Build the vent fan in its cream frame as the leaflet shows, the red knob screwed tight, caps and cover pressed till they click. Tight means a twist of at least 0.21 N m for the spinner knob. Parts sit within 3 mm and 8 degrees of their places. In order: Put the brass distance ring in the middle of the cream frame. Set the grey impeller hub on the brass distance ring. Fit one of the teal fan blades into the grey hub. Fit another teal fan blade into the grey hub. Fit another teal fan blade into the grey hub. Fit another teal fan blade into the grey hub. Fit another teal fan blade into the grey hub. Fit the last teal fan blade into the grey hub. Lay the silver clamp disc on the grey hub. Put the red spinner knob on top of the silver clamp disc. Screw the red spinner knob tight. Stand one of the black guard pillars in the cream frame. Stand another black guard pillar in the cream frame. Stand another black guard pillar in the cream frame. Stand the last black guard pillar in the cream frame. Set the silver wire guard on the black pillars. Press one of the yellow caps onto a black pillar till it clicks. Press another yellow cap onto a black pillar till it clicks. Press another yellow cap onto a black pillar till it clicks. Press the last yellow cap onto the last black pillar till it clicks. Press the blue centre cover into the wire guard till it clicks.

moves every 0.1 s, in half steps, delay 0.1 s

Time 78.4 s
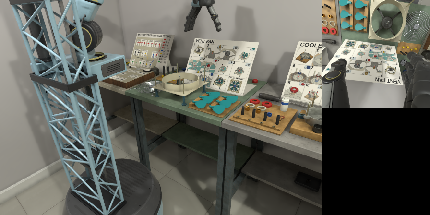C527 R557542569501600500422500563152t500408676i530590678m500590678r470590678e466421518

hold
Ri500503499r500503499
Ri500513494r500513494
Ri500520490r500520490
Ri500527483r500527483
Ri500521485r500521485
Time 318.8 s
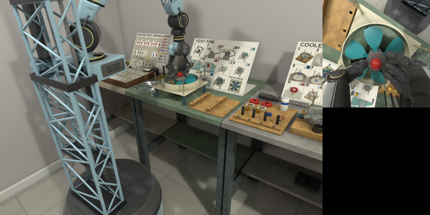C527 R522599550500600500405500530041t500467676i530530678m500531678r470531678e476427523

hold
Rt500501500i500499500m500499500r500499500
Rt500505500i500496500m500495500r500495500
Rt500508500i500493500m500492500r500492500
Rt500511500i500490500m500490500r500490500
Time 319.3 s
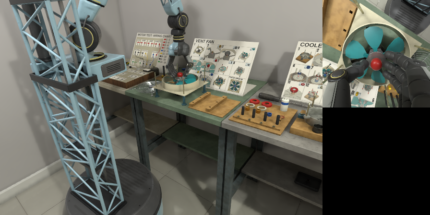C527 R522599550500600500405500530036t500469676i530528678m500528678r470528678e476427523

Rt500506499i500498500m500497500r500497500
Rt500513495i500495498m500494498r500495498
Rt500521491i500492497m500489496r500492497
Rt500522490i500491497m500487495r500491496
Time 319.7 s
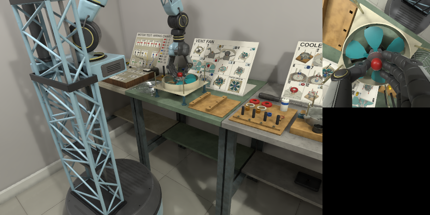C527 R522599550500600500405500530026t500475675i530521676m500525678r470520677e476427523

R497500501500502500500t500523491i500491498m500484495r500491498
R496498503500510500500m500482495r500494499
R495498502500522500500
R495498502500542500500t500521492
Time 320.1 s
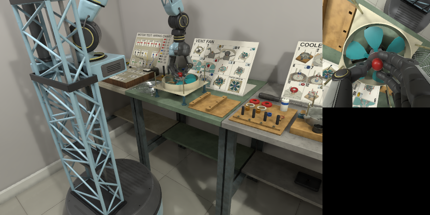C527 R522599550500600500406500534024t500478675i530511674m500526678r470511674e476427523

R495498502500564500500t500519492i500501500r500501500
R495500502497590501500t500517494i500502501m500483495r500502501
R494500503497608501500t500515494i500503501m500484495r500503501
R495498504498616499500t500514495
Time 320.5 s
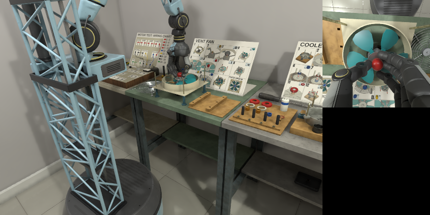C527 R522599550500600500434500576025t500478675i530512674m500526678r470511675e474426527

R496500503498618499500t500514495i500502501m500485496r500502501
R498500503498618499500t500513495m500486496e481500554
R498500503498618499500
R500500504498618499500i500501500r500501500
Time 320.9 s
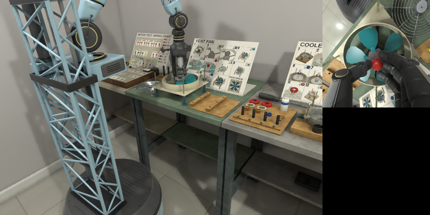C527 R522599550500600500501500600025t500477675i530514675m500526678r470513675e471426536

R501500503500618500500
R503500504500618500500t500512495r500501500
R503500504498618499500t500513495
R503500504498618499500e479510562
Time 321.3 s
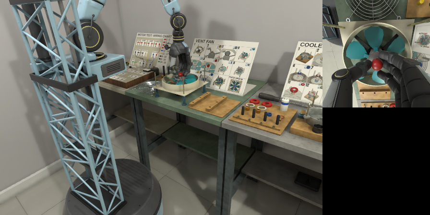C527 R521599550500600501581500559025t500477675i530514675m500526678r470514676e468427545

R503500504498618499500t500515495i500499500m500486496r500499500
R502500501498616499500
R502500501498614499500t500516494i500498500m500484496r500498500
R502502501500612500500
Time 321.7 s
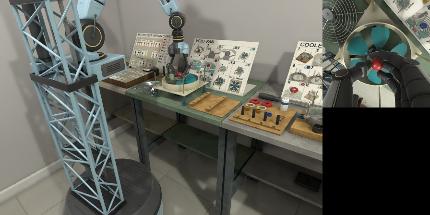C527 R521599551500600500598500481025t500477675i530514675m500526678r470513676e464429557

R502502501500612500500t500514495i500500501m500485496r500500499
R503502499499610502500t500512496i500501500r500501500
R500502500497608501500t500511496i500502500m500486496
R500502500497606501500r500502501
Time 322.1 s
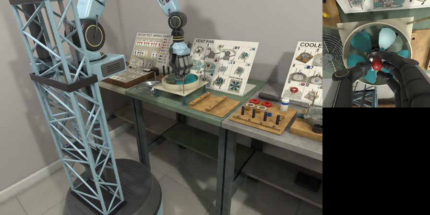C527 R521599551500600500556501417025t500477675i530513676m500526679r470513675e461432567

R498502499498606499500t500511496e480528560
R498502499500604500500
R497502498500602500500
R496502500500602500500
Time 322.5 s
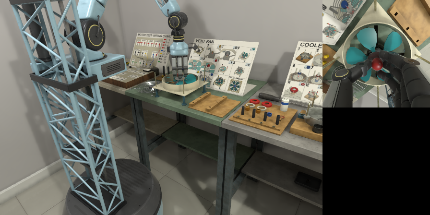C527 R522599551500600500486500401025t500477675i530515676m500526679r470514676e457437578

R496502500498600499500e478538559
R495502502499600502500t500513496i500499500r500499500
R495502502499598502500
R495502502500598500500m500486496
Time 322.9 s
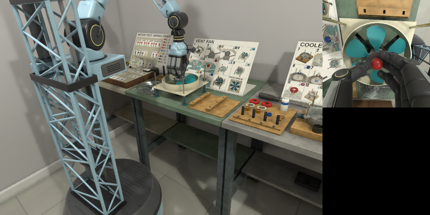C527 R522599551500600500425500434025t500477676i530515676m500525679r470514676e454444589

R493502501500594500500
R494502503500580500500e485536542
R494502503499560502500t500512496i500501500m500488496r500501500
R494504503499532502500t500511496
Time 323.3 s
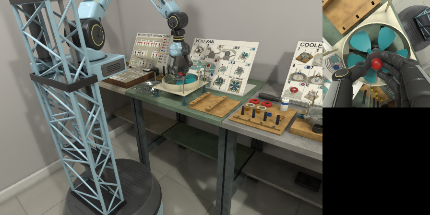C527 R522599551501600500401501489025t500476676i530514676m500525679r470514676e451451598

Rr500502500
R494502503t500512496r500501500
Rt500513495
Rt500509497m500492498r500499500
Rt500502500m500498500
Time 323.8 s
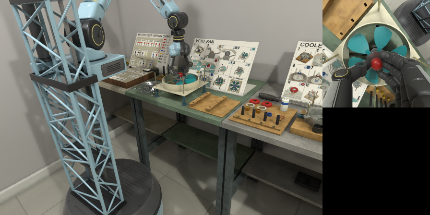C527 R522599551500600500400500498025t500476676i530515676m500525678r470515676e450453600

Rt500499500m500501500r500501500
Ri500501500
R496504503500494500500i500502500m500501500r500502500
R496502503500486500500t500500499i500502500m500502500r500502500
R497502501502472501500t500498499i500504500m500504500r500504500
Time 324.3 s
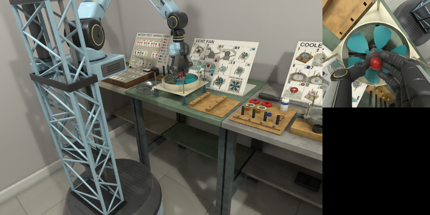C527 R521599551500600500400500496029t500473676i530516676m500525679r470516676e450453600

R497500501502448501500t500494499i500511501m500507499r500511501
R500500500500428500500t500493500i500512502r500512502
R500500500500414500500t500495500i500510502m500503500r500510502
R500500500500406500500t500499500m500500501e514470459
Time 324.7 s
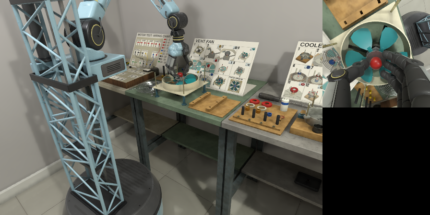C527 R521599551500600500407500464040t500468676i530525677m500531678r470525677e452448595

R501498498500404500500m500499500
R498498499500404500500
R498498499502402501500i500501500r500501500
R501500498502400501500
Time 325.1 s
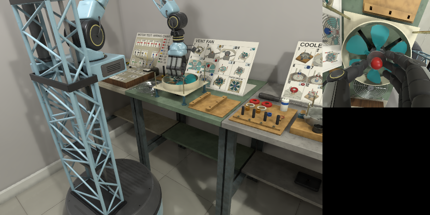C527 R521599551500600500450500414041t500466676i530530678m500531678r470530678e454442586

R501500498500400500500
R500500500500398500500
R500498500500396500500e517476450
R501498498502394501500
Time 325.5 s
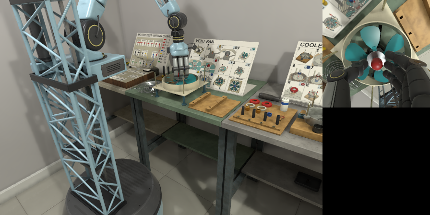C527 R521599551500600500519500402041t500466676i530531678m500531678r470531678e458436575

R501498498502394501500
R501500498502394501500
R501498498502392501500
R501498498500390500500
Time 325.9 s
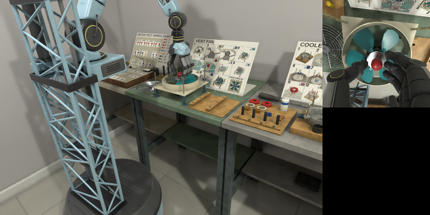C527 R521599551500600500582500442041t500466676i530531678m500531678r470531678e462431564

R501498498500390500500e514488455
R500500500502390501500
R502500501502388501500
R503498499502398501500
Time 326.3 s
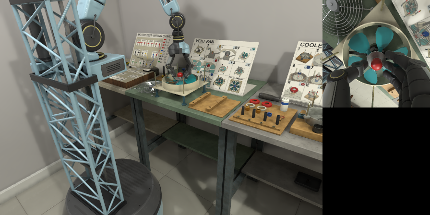C527 R521599550500600500599500517041t500466676i530531678m500531678r470531678e466428554

R500498500502418501500
R500500500500448500500
R498500499500476500500
hold
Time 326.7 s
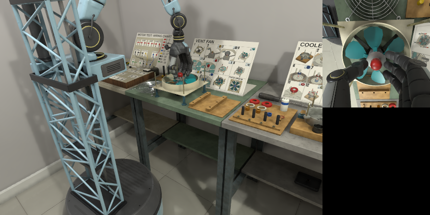C527 R522599550500600500572500569041t500466676i530531678m500531678r470531678e468427546

hold
hold
Rt500503500i500497500m500497500r500496500
Rt500507500i500493500m500493500r500493500
Rt500510500i500490500m500490500r500490500
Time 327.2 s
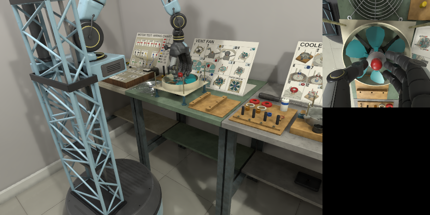C527 R521599550500600500570500571040t500467676i530530678m500530678r470530678e468427546

Rt500505500i500495500m500495500r500495500
R500500500t500505500i500495500m500501500r500495500
Rt500505498i500499499m500496499r500498499
Rt500514495i500494498m500491497r500494498
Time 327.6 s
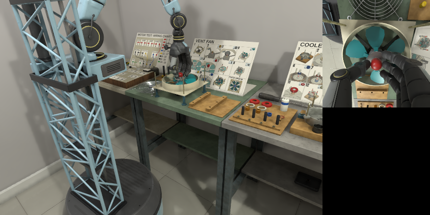C527 R522599550500600500570500571029t500473676i530522678m500526679r470522678e468427546

Rt500522491i500490496m500485495r500490496
R502500501500506500500t500524490i500490497m500484495r500490496
R503498502500514500500i500492498m500482495r500492498
R503498504500532500500r500496499
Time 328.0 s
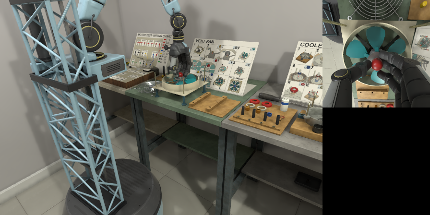C527 R521599550500600500571500570026t500477675i530513675m500526678r470512675e468427546

R503498504500552500500t500521492i500499500r500499500
R503498502498578499500t500519493i500501501m500483495e484506541
R503498502498600499500t500516494i500502501r500502501
R503500502498612499500t500514495i500503501m500485496r500503501
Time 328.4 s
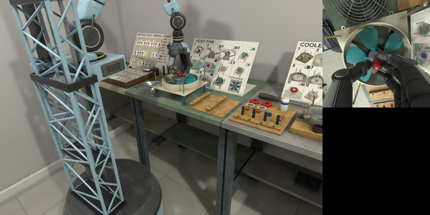C527 R521599550500600500591500542026t500477675i530510674m500527678r470509674e467428550

R503500502500616500500t500513495i500504501r500504501
R503500502500614500500t500511496m500486496r500503501
R502500501497614501500
R503500499497614501500t500512495e479522566
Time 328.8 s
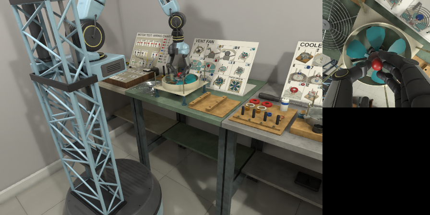C527 R521599551500600501597500474026t500477675i530513675m500527679r470512675e463430560

R502500501498612499500t500513495
R501500498498608499500t500514495i500499500m500485496r500499500
R499500497500606500500
R498500499500604500500
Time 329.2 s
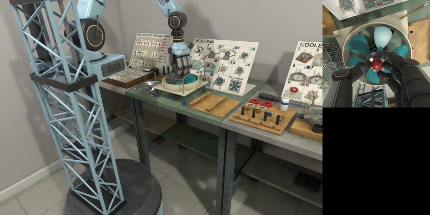C527 R521599551500600500541500409026t500477675i530514675m500526679r470513675e459434572

R498500499500604500500e480532560
R497502498497600501500
R496502500497598501500
R496502500500598500500t500512496i500501500r500501500
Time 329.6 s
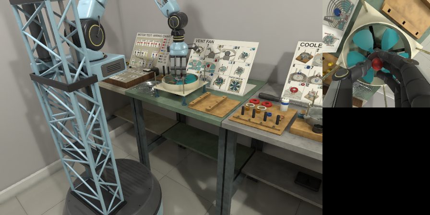C527 R522599551500600500469500405026t500477675i530513675m500526679r470512675e455440584

R496500500500600500500
R494500499500594500500
R494502499499578502500
R496502500499556502500m500487496e490526531
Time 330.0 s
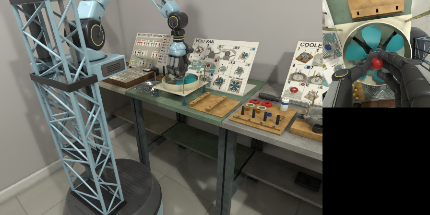C527 R522599551501600500416501446025t500476676i530514675m500525679r470513675e452447593

R496502500499528502500
hold
R493502501500500500500
hold
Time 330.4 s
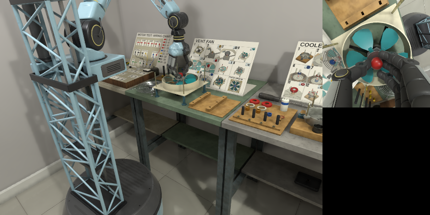C527 R522599551500600500405500470025t500476676i530514675m500525679r470513675e451450597

hold
Rt500508497m500493498
Rt500501500m500499500
Rt500499500m500501500
R496502500502494501500i500501500r500501500
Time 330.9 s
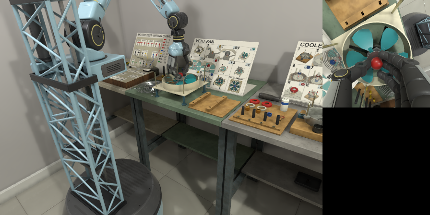C527 R522599551501600500405501470026t500475676i530514675m500525679r470513675e451450597

R497502501502486501500i500502500m500501500r500502500
R498502499499474502500t500500499i500502500m500502500r500502500
R498500499499452502500t500497499i500505500m500505500r500505500
R497500501500432500500t500493500i500512502m500507500r500513502e511478472
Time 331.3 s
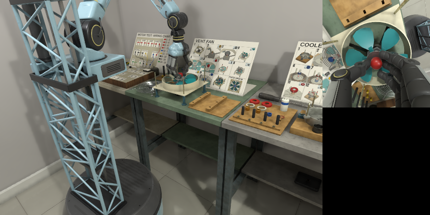C527 R521599551500600500408500462030t500473676i530515675m500526679r470514675e451449596

R499500497502416501500t500492500i500513502r500514502
R500500500502408501500t500496500i500510502m500502499r500511502
R501498498500404500500i500506501m500499499
R501498498500402500500r500503501
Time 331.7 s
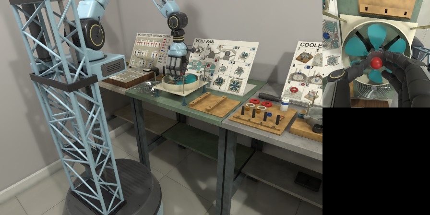C527 R521599551500600500442500419043t500466676i530528677m500533679r470528677e454443588

R498498499502398501500m500499500e515472449
R501500498502396501500
R501498498502396501500
R501498498500396500500
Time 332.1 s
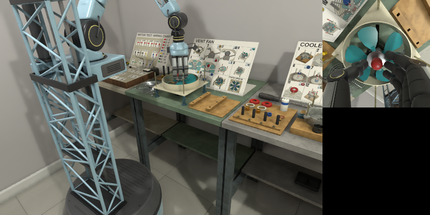C527 R521599551500600500510500401041t500466676i530530678m500531678r470530678e457437577

R500500500502396501500
R500500500502394501500
R501498498502392501500
R501498498503390499500
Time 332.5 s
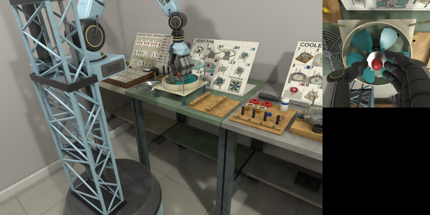C527 R521599551500600500575500434041t500466676i530530678m500531678r470531678e461432566

R501498498503390499500e517484452
R501498498502388501500
R500500500500386500500
R500500500500386500500
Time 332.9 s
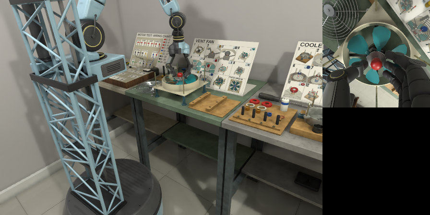C527 R521599550500600500600500507041t500466676i530530678m500531678r470531678e465429556

R501498498502386501500
R500500500502402501500
R500500500502424501500
R500500500500454500500
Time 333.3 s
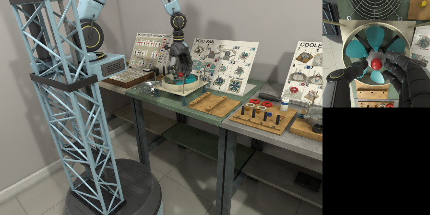C527 R522599550500600500565500576041t500466676i530530678m500531678r470531678e468427546

hold
hold
Rr500499500
Rt500504500i500496500m500496500r500496500
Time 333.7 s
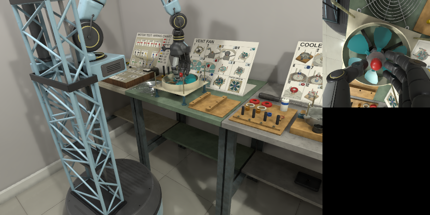C527 R522599550500600500548500587041t500466676i530530678m500531678r470531678e469427544

R500500500500500500500t500507500i500493500m500493500r500492500
Rt500510500i500490500m500490500r500495500
Rt500505500i500495500m500495500r500495500
Rt500501500i500495500m500501500r500495500
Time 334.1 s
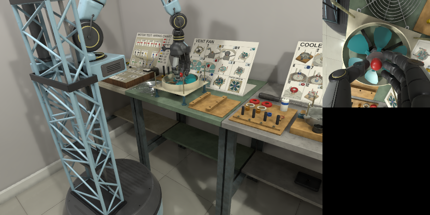C527 R522599550500600500549500587032t500471676i530526678m500526678r470525678e469427544

Rt500506498i500498499m500496498r500497499
Rt500516494i500494498m500490497r500493497
Rt500524490i500490496m500485496r500490496
R500498500500508500500t500523490m500485495
